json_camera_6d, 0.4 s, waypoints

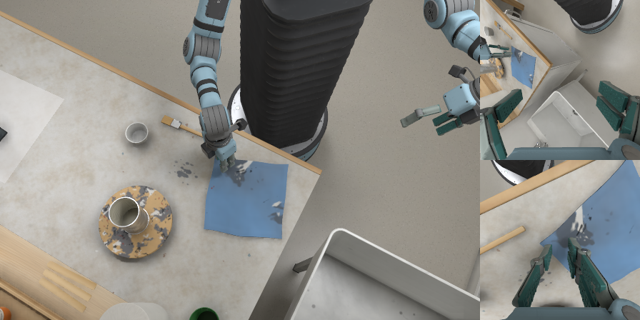R -48 0 1113, 4 39 92, 62 71 -33, 28. L 431 -81 945, -49 38 78, 85 2 52, 120. Camera 1998, 0 -34 -94
{"right": {"position": [-0.048, 0.000, 1.113], "rotation": [0.781, -0.585, 0.220, 0.624, 0.709, -0.330], "gripper": 0.028}, "left": {"position": [0.431, -0.081, 0.945], "rotation": [-0.182, -0.924, 0.337, 0.853, 0.022, 0.521], "gripper": 0.120}}

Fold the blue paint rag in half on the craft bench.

{"right": {"position": [-0.060, -0.005, 1.135], "rotation": [0.837, -0.513, 0.189, 0.547, 0.788, -0.281], "gripper": 0.028}, "left": {"position": [0.431, -0.081, 0.945], "rotation": [-0.182, -0.924, 0.338, 0.853, 0.022, 0.521], "gripper": 0.120}}
